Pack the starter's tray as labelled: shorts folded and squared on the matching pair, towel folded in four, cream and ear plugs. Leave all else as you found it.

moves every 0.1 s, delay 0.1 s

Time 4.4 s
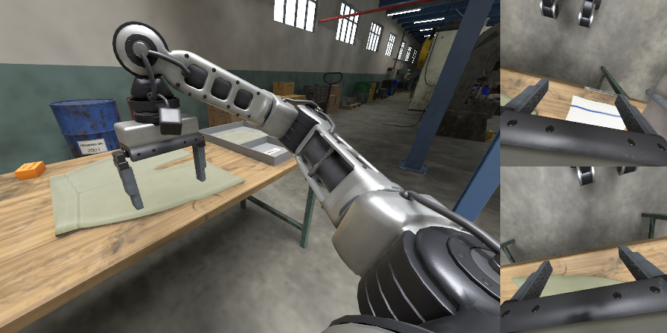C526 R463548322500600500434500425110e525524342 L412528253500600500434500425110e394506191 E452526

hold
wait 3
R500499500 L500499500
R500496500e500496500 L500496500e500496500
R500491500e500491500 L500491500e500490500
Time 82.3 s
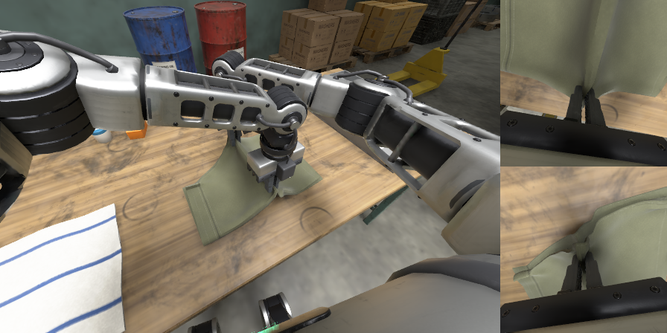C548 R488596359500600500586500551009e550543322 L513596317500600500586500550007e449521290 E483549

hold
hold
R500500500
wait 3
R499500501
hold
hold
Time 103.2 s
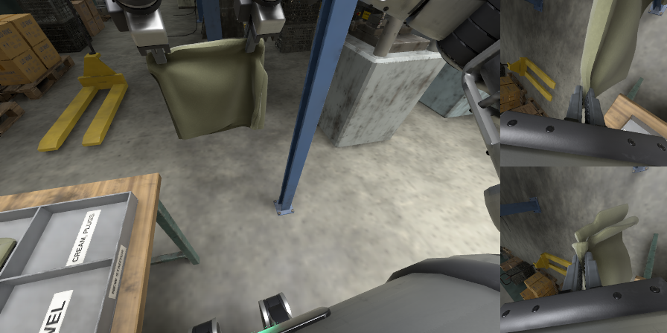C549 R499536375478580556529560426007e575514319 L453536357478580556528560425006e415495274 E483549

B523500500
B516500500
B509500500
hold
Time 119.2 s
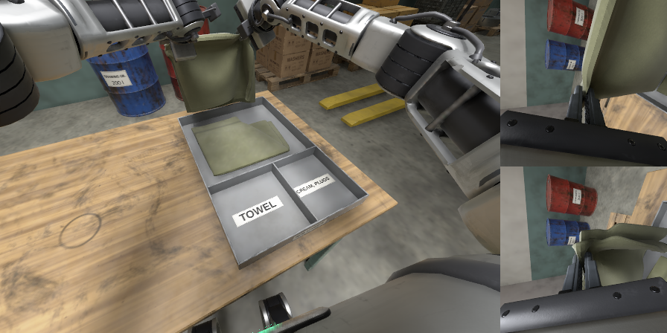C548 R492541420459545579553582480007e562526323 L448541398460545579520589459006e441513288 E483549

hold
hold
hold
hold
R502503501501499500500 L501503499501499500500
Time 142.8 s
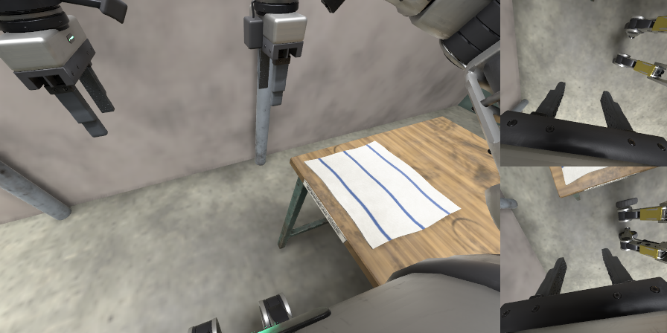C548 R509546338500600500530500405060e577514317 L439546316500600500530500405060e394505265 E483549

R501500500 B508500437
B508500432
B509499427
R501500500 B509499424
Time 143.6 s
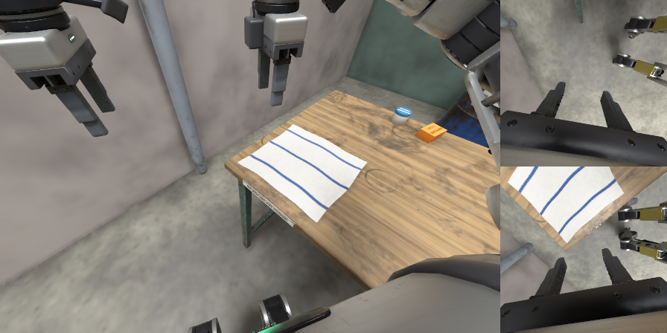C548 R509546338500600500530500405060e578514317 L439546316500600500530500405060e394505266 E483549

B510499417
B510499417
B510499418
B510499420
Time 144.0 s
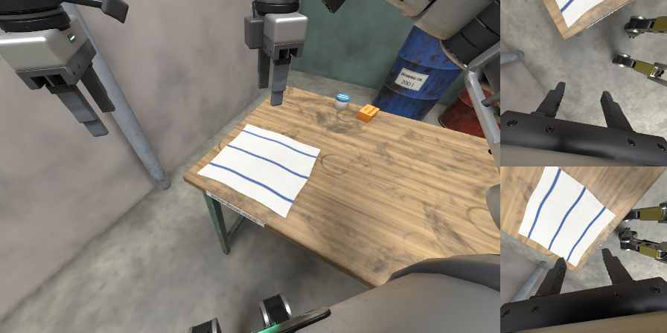C548 R509546338500600500530500405060e578514317 L439546316500600500530500405060e394505266 E483549

B510499422
B509500425
B509500429
B508500433
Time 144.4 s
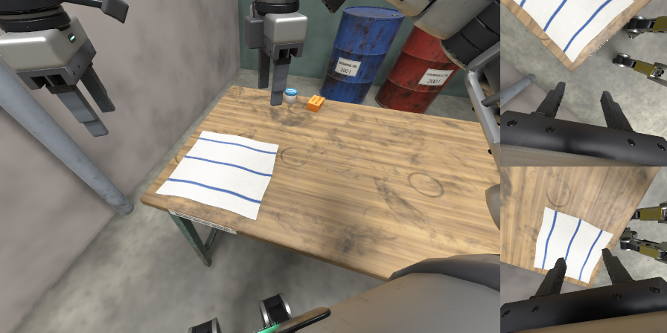C548 R509546338500600500530500405060e578514317 L439546316500600500530500405060e394505265 E483549

B508499438
B507499443
B506500449
B505500455
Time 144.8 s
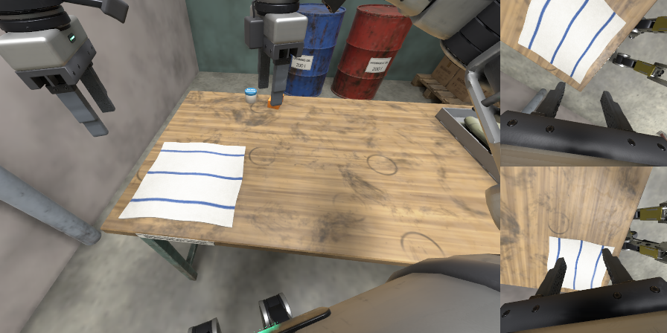C548 R509546338500600500530500405060e577514317 L439546316500600500530500405060e393505264 E483549

L499500499 B505500461
R499500500 B504500468
B503500475
B502500482
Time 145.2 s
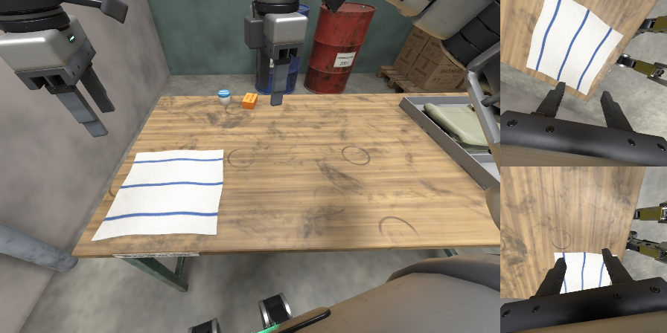C548 R509546338500600500530500405060e576514318 L439546316500600500530500405060e393505263 E483549

R499500500 L499500499 B502500490
hold
L499500500
hold
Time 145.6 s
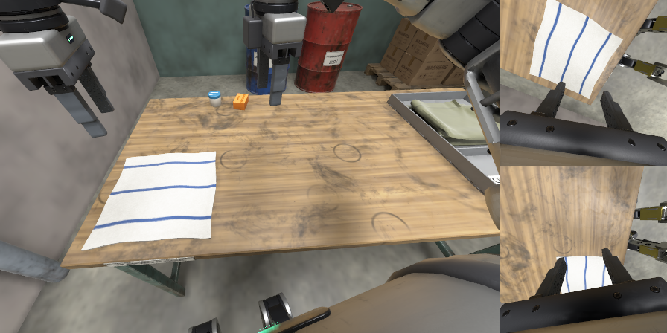C548 R509546338500600500530500405060e575514319 L439546316500600500530500405060e393505262 E483549

hold
hold
hold
E513502
E537505
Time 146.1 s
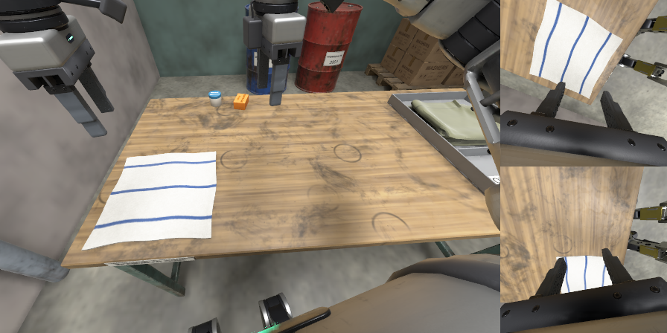C548 R509546338500600500530500405060e575514319 L439546316500600500530500405060e393505262 E483549

E564509
E576511
E565509
hold
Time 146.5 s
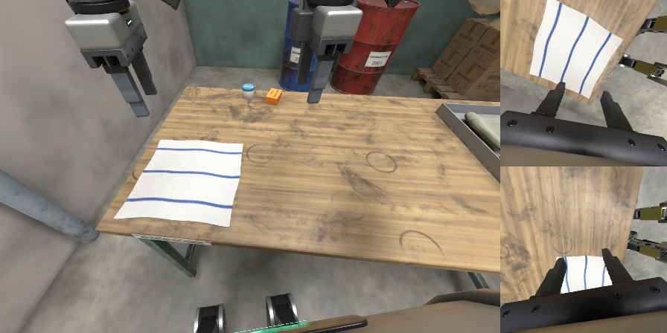C551 R536545333500600500505500400060e595513297 L463546329500600500505500400060e404505289 E497551

hold
hold
hold
hold
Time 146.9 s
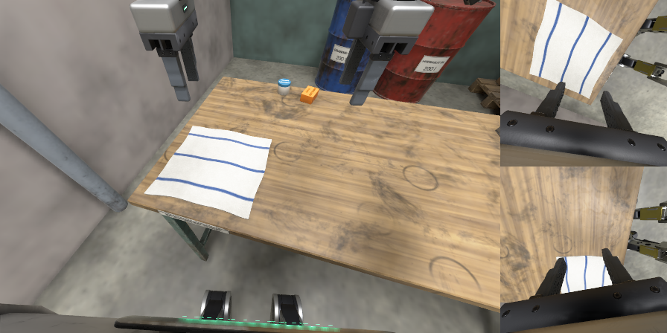C551 R545545329500600500496500400060e601513288 L472545332500600500495500400060e410504298 E503552

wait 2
R493509501e497498502 L495509503
R486517503500501500500e494496503 L490519507500501500500
R481522504500502500500e491493505 L487525509500502500500
R479524504500502500503 L487525509500502500503
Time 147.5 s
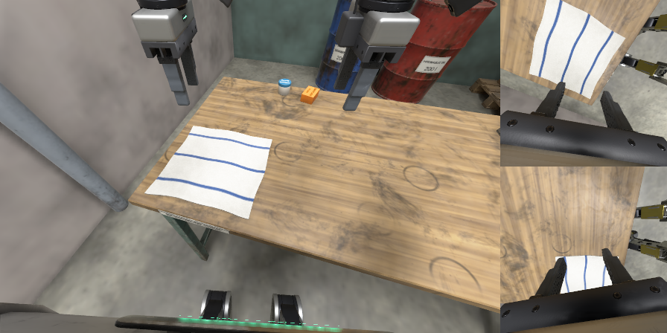C551 R541550330500600500495500400060e598511290 L469551334500600500494500400060e408508297 E503552

R477525503500502500500e486503510 L486525510500502500500
R475527503500502500496 L484527512500502500495
R474527505500502500500 L483528513500502500500
R474529505500503501496 L483529512500503500496
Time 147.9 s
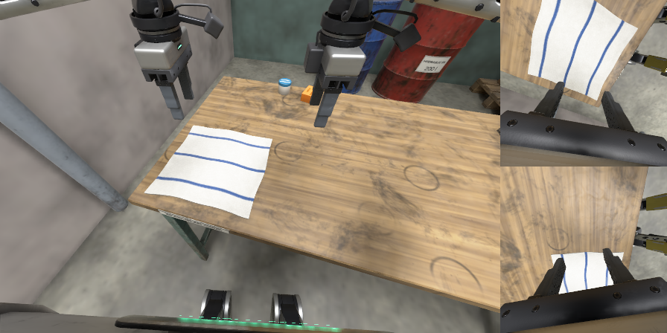C551 R531561331500600500492500400057e591513295 L463562339500600500491500400058e404514297 E503552

R475531505500503501500 L483531512500503500500
R476532504501503500500 L482532512500502500500
R476533505501503500500 L482532512500502500500
R477532506500503500500 L483532512500503500500
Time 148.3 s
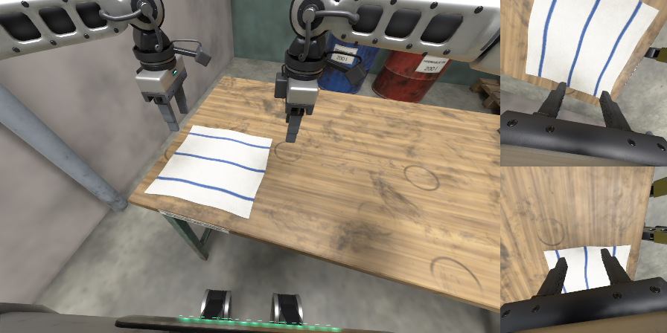C551 R520575333500600500487500401056e583520300 L455576344500600499487499401056e401521296 E503552

R478531506500503500503 L485530511501503500500e497510499
R479530506500503500496 L487529509501503500497
R480528505500503500500 L488527508500503500500
R481526503501503501500 L488526507500504500500
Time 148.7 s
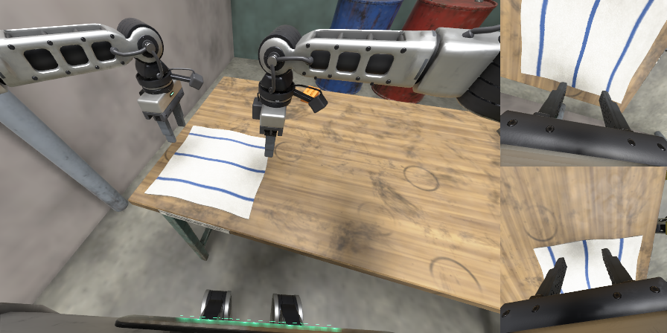C551 R510589336500600499482499402052e573527303 L449589349500600500483500402053e400526296 E503552

R484525503501503501500 L490523507500504500500
R487524503500503500500 L492522506500503500497
R490522502500503500500 L495521505500503500500
R493519501500503500500 L496520503501503500500
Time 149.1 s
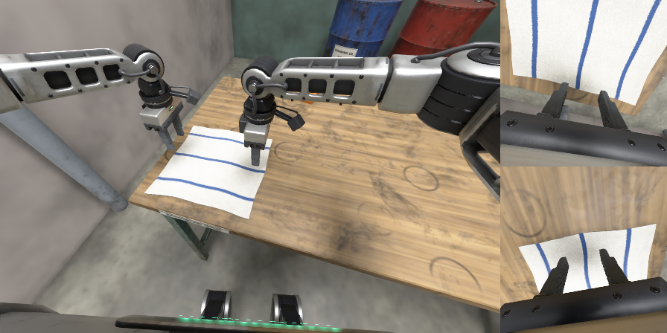C551 R504600337500600500478500402052e566533304 L445600351500600499477499403050e401531296 E503552

R496516501500502500503 L498517502
R498515500500501500500 L499515501500501500500
R500513499500501500497 L500513500
R500512499 L501512499
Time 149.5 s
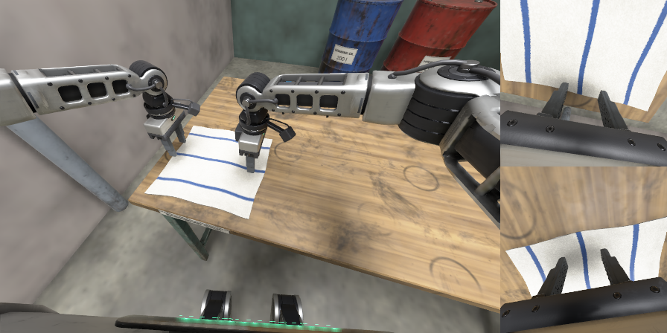C551 R502607337500600499475499403055e564536304 L444607352500600500475500403050e402534296 E503552

R500510500 L501511500
R501510500 L501509501
R500508500 L500508500
R500507500 L500508500
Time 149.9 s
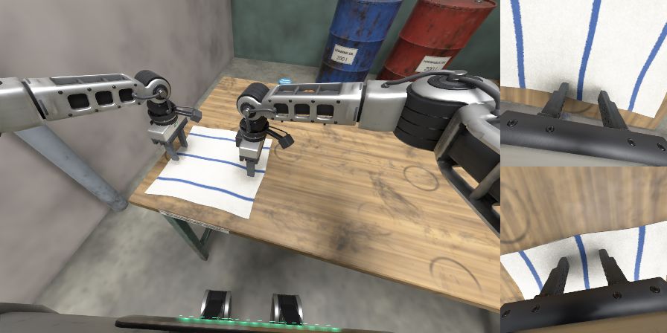C551 R503612337500600499475499403051e564539304 L444611352500600500475500403050e403536297 E503552

R500506500 L500507501
R500505500 L500505501
R500503500 L500504500
R501503500 L500503499
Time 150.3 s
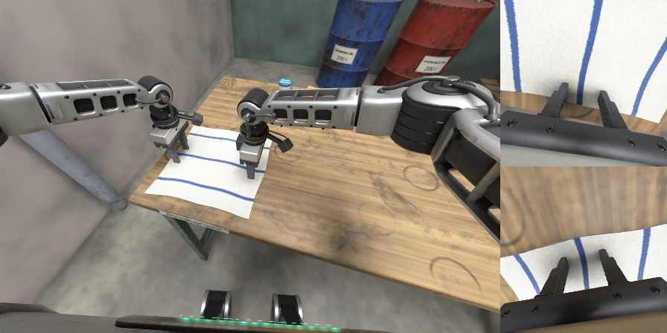C551 R502614337500600499475499403051e563540304 L444614352500600500475500403050e403537297 E503552

R501502500
hold
hold
R500501500500500500490 L500502500500500500490
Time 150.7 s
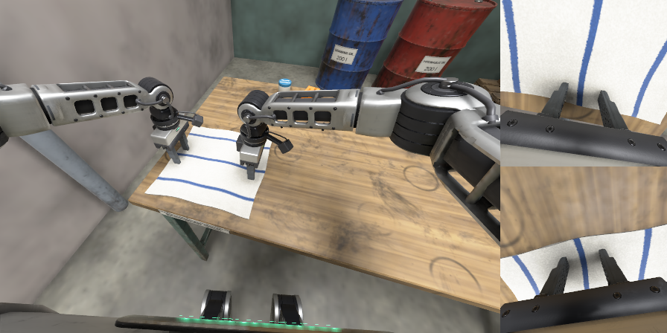C551 R503614337500600500475500403051e563540304 L444614352500600500475500403050e403537297 E503552

L500501500500500500490
hold
hold
R500501500500500500490 L500502500500500500490
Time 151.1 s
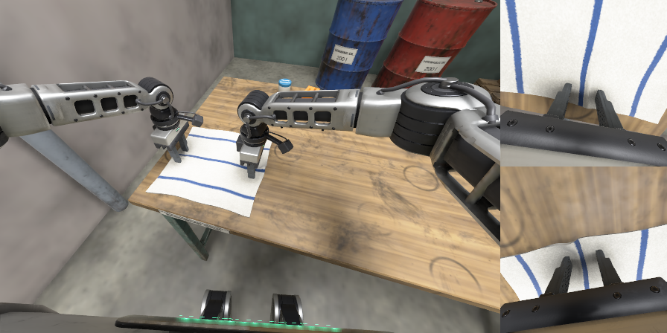C551 R502614337500600500475500403041e563540304 L444614352500600500475500403040e403537297 E503552

R500501500500500500490 L500502500500500500490
L500502500500500500503
hold
R500501500500500500491 L500502499500500500490
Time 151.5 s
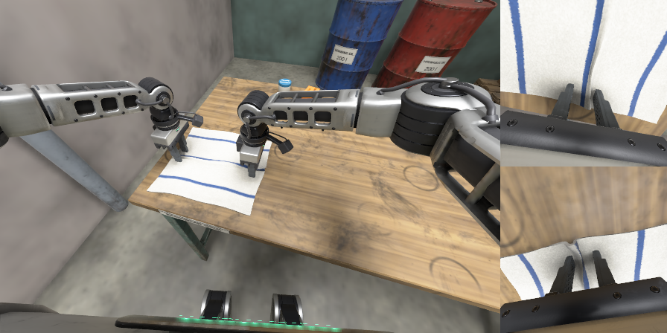C551 R502614337500600500475500403031e564540304 L444615352500600500475500403033e403537297 E503552

L500502499500500500490
R500501501500500500503
hold
R500501500500500500490 L500502500499500500490
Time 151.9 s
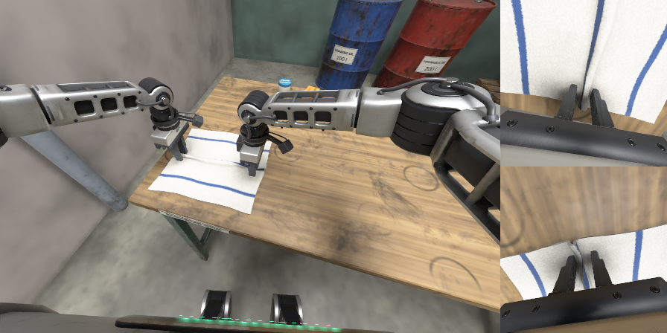C551 R503614337500600500475500403025e564540304 L444615352500600500475500403023e403537297 E503552

R500501500500500500490 L500502500499500500490
hold
L499502500500500500503
R500501500500500500492 L499502500500500500495
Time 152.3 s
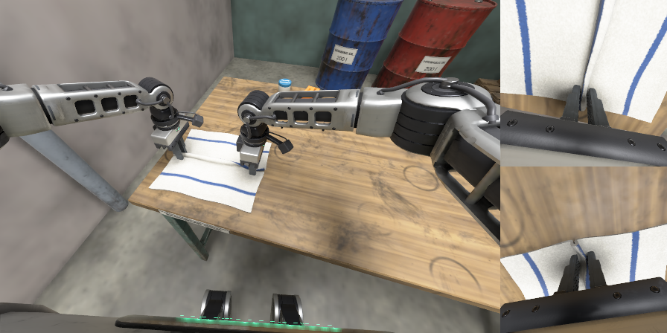C551 R503614337500600500475500403015e564540304 L444615352500600500475500403016e403537297 E503552

R500501500500500500492
hold
R500501500500500500504
R500501500500500500495 L500502500500500500495
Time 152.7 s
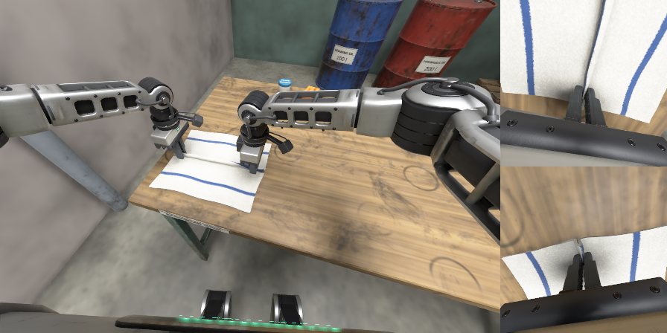C551 R503614337500600500475500403009e564540304 L444614352500600500475500403008e403537297 E503552

hold
L499502500
hold
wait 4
R500496500 L499497500
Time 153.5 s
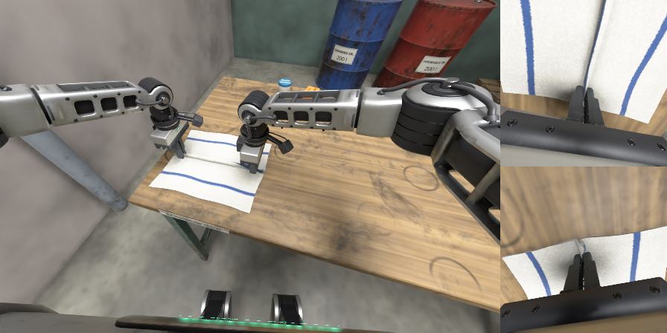C551 R503614337500600500475500403004e564540304 L444615352501600500475500403004e403537297 E503552

R501491500 L499492499
R501488500 L500488499
R500486500 L501486500
R500486500 L500486501
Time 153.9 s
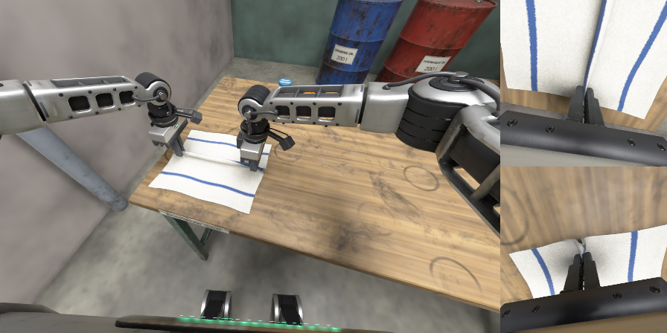C551 R503610337500600500475500403004e565538304 L444610352500600500475500403004e402535296 E503552

R500487500 L500487501
R500487500 L500486501
R499486501 L500485500
R499485501 L500485500
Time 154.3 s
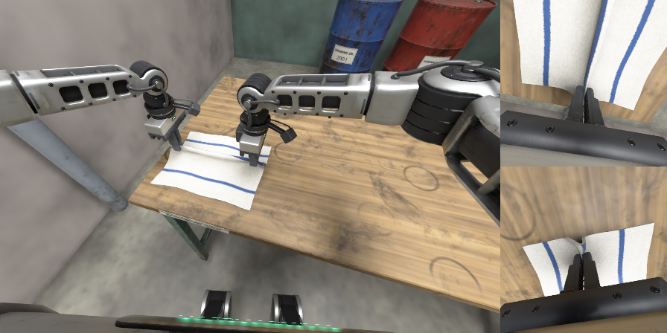C551 R503604337500600500475500403004e565534304 L444604352500600500475500403004e401533296 E503552

R499485500 L500485501
R500485500 L499484500
R501484501 L499482500e498489499
R502482502500499500500 L499481500500499501500
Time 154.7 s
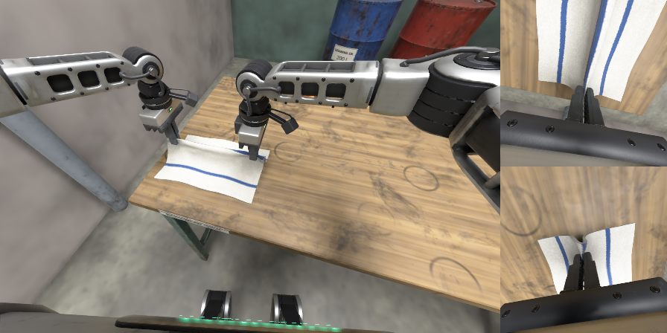C551 R503597337500600500475500403004e566531304 L444597352501600500475500403004e400529296 E503552

R502481503500498500500 L500480499
R502480502 L499479497500498500500
R502478502500498499500 L499478496500497500500
R502477502500496499500 L500478496499497500500
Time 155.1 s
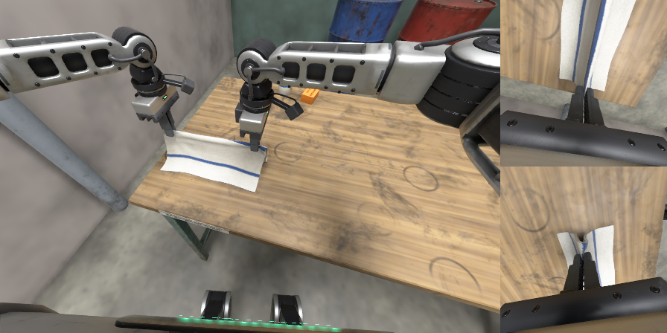C551 R503588338500600500477500403004e567527304 L444588351500600500477500403004e399525295 E503552

R502478503500496500500 L500479497499496500500
R502481504500496500500 L500481496500495500500
R502483504500496500500 L500484495500496500500
R503487505500495500500 L500487495500495500500
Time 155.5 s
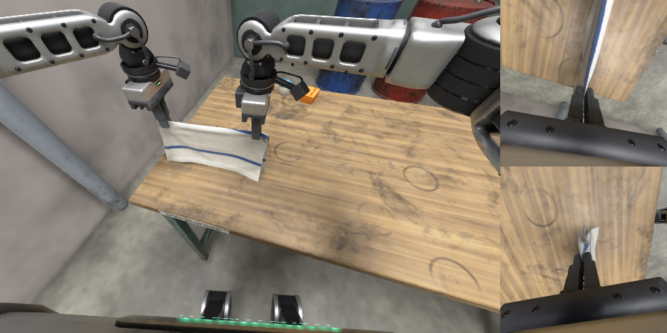C551 R504579340500600500483500401004e567522304 L444579349500600500483500401004e398522294 E503552

R504491506500494500500 L501490494500494500500
R504494506500493500500 L502493491500494500500
R504495506501492499500 L503496489501492500500
R504496508502490499500 L504497487502490500500
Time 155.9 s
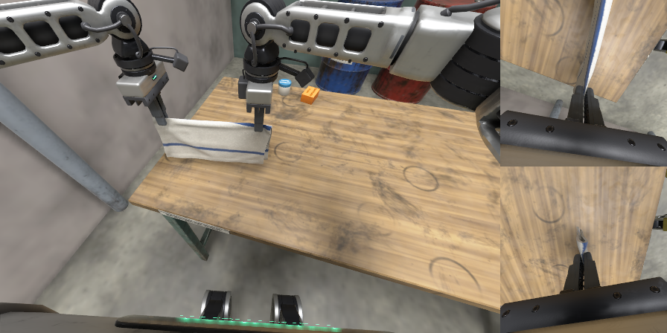C551 R506576342500600500493500400004e567521304 L445576346500600501493501400004e396521292 E503552

R505496510503489500500 L505497485502489500500
R505496511503487500500 L506497484503487500500
R505497511504486500500 L508498483503486501500
R504497511505485501500 L509497481504485501500e495494494
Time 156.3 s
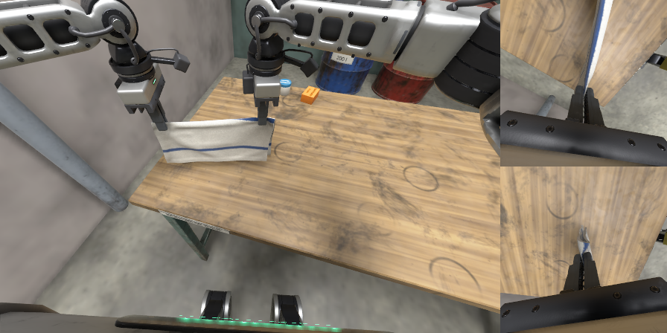C551 R508575347500600505512505401004e568520304 L448575339499600505512505401004e393520289 E503552

R503497511505484501500 L510497479504484501500
R502497512504483501500 L510497478504483501500
R500497513505483501500 L510499478504483501500
R498499512505483502500 L510499480504483502500
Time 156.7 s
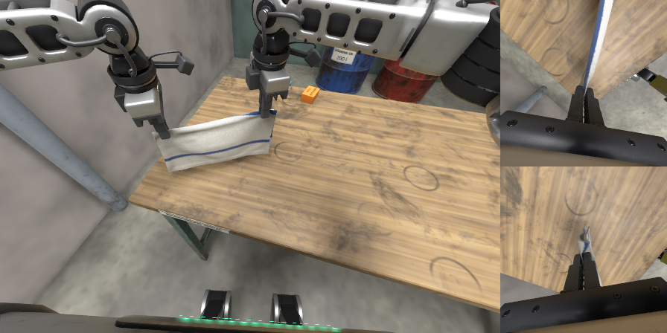C551 R508573352496599511535512407004e569520304 L452573329496599511535512407004e392518287 E503552

R496499511505484502500 L510499482504483502500
R495499511504485502500 L510499484504484502500
R494499510504485502500 L510499485504485502500
R493499509504486503500 L510499486503486503500
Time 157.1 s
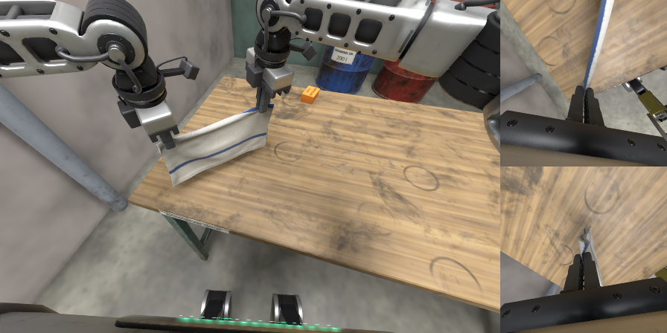C551 R506573357490598515555519419004e569521304 L457573322489598516555519419004e394516289 E503552

R492499509504486503500 L510500487503487503500
R491500508504487503500 L509500488503487503500
R491501507503487503500 L509500488503487503500
R490501507503487503500 L509500487503487503500e515492510
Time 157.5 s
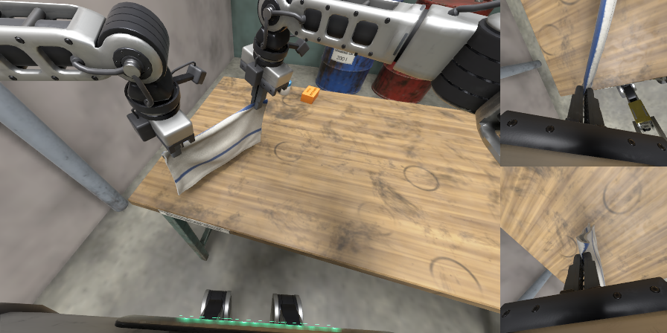C551 R503573360482597517569525432004e568523304 L461573317482597518569525432004e400514294 E503552

R490501507503488503500 L509500488503487503500
R490501506503488503500 L508501490502487503500
R490501505503488503500 L509501491502488503500
R490501505503488504500 L510501491502488504500
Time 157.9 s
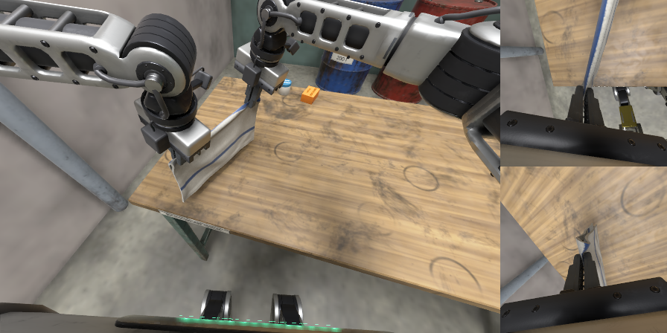C551 R498573363474595517579531447004e565525304 L465573312474595517579531447004e408512298 E503552

R490501505503489504500 L511501491502489504500
R490501504502489504500 L511502493502489503500
R490501504502489503500 L510502494502489503500e522491507
R490501503502489503500 L510502493501489504500e523485505
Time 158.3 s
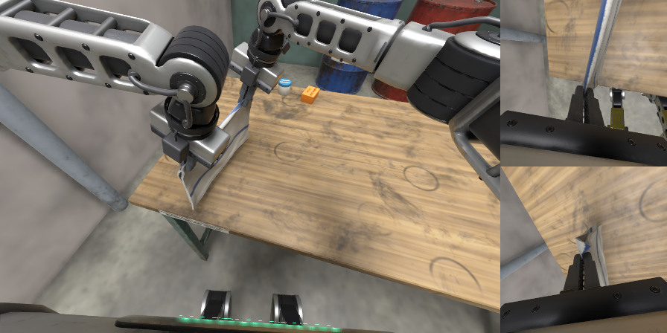C551 R494574364466593515585537462004e563527305 L469574309466593515585537462004e417510303 E503552

R490501502502490504500 L509501493501489504500
R490502502502490504500 L508501494501490504500
R489502501502490504500 L508502494501491503500e520491504
R489503501501491504500 L508503494501491503500e521486502
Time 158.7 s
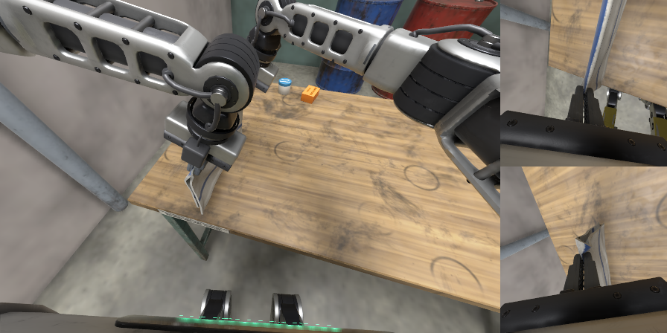C551 R489574365459591511587542476004e560530305 L473574306459591511587542475004e426506305 E503552

R490503501501491504500 L508502496501490504500
R490503500501491503500 L508502497501491504500
R491501500502492503500 L508502498500492503500
R494500499 L505501498500495502500
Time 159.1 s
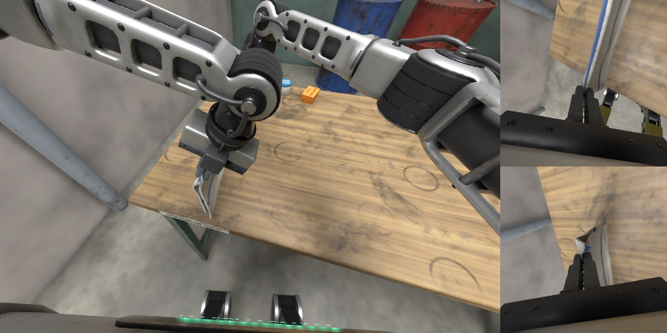C551 R485576365453588506587547488004e555532305 L477576305453588506587547487004e434505306 E503552

hold
R500500500 L500500500
hold
hold
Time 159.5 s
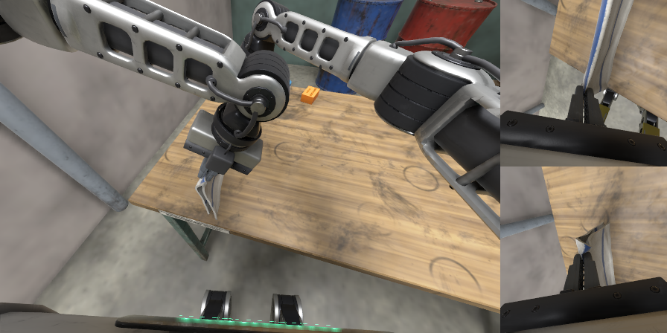C551 R484576365453588506587548489004e555532305 L477576305452588506587548489004e435505306 E503552

hold
hold
R500500501500499500500
hold
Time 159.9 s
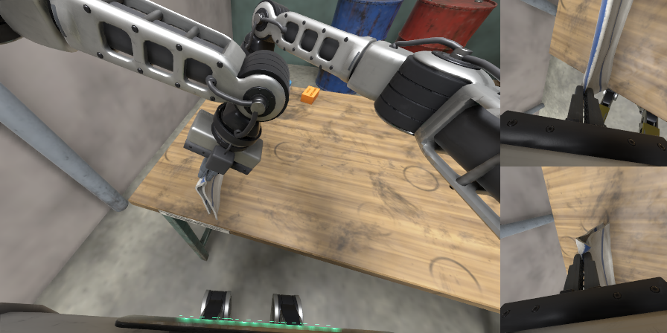C551 R484576365453588506587548489004e555532305 L477576305452588506587548489004e435505306 E503552

hold
hold
hold
hold
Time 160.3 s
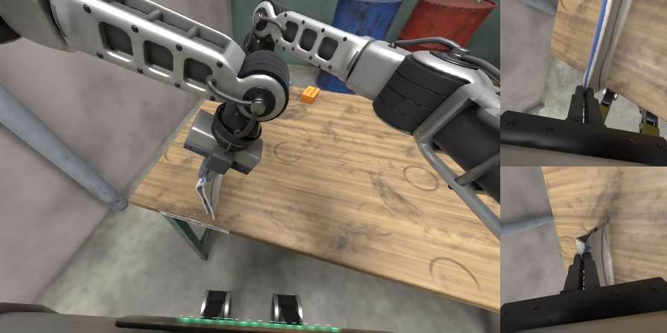C551 R484576365453588506587548489004e555532305 L477576305452588506587548489004e435505306 E503552

hold
hold
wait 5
R503502500 L503503500
R506505500 L505507500
